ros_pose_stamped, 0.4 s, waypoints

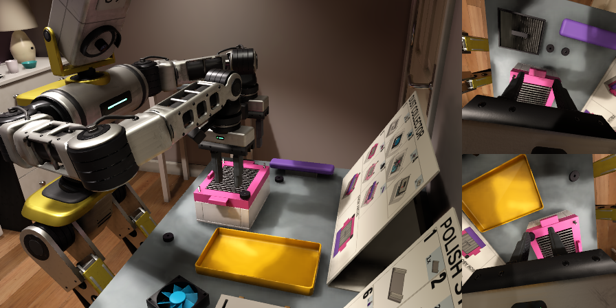R 409 -44 938, 0 0 -100, -100 9 0, 36. L 381 156 940, 0 0 -100, 100 1 0, 58. Base. Camera 710 -734 1351, -35 83 -43, 93 36 -6
right_pose: {position: {x: 0.4088, y: -0.0442, z: 0.9383}, orientation: {x: 0.674, y: -0.739, z: 0.000, w: 0.003}}
right_gripper: {position: 0.0363}
left_pose: {position: {x: 0.3810, y: 0.1565, z: 0.9402}, orientation: {x: -0.703, y: -0.711, z: -0.001, w: 0.001}}
left_gripper: {position: 0.0577}
base: {forward: 0.0000, left: 0.0000, turn_left: 0.000}

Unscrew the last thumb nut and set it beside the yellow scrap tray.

right_pose: {position: {x: 0.4339, y: -0.0285, z: 0.9297}, orientation: {x: 0.488, y: -0.873, z: -0.002, w: 0.000}}
left_pose: {position: {x: 0.3808, y: 0.1563, z: 0.9404}, orientation: {x: -0.703, y: -0.711, z: -0.001, w: 0.000}}
base: {forward: -0.0001, left: 0.0000, turn_left: 0.000}
